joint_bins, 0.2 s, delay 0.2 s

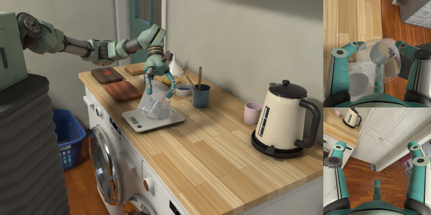R joints -49 52 91 137 -78 62 -131, 303 -399 392, 87 46 -17, 49 -86 16, 142, tips 0 -82 147, 71 41 147, -71 41 147. L joints 31 58 -12 100 131 -104 135, 480 322 159, 24 -65 -72, -27 -76 59, 77, tips 0 54 146, 37 -15 146, -41 -19 146. Torso joints 444. Camera 784 -641 624, -26 85 -45, 96 29 0

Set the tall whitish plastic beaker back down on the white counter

128 128 128 128 128 128 128 255 128 128 128 128 128 128 128 128 128 148 108 109 124 110 119 134 111 128 128 128 128 128 128 128 128 128 128
